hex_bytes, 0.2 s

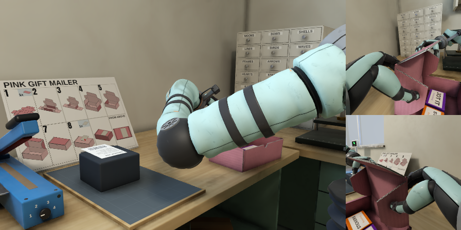R 287 155 1029, -58 60 -55, -81 -38 44, 36, tips 13 15 104, 18 64 105, 4 64 105. L 160 155 919, 72 64 26, 2 35 -94, 52, tips 13 -6 105, 18 -73 105, 3 -70 105. Base. Camera 1118, 0 17 98, 100 -1 0

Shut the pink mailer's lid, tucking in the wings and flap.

81178981F7687896FE90480080080080080080080080080082A86584287A7478EA5E3800800800800800800800800800800800800
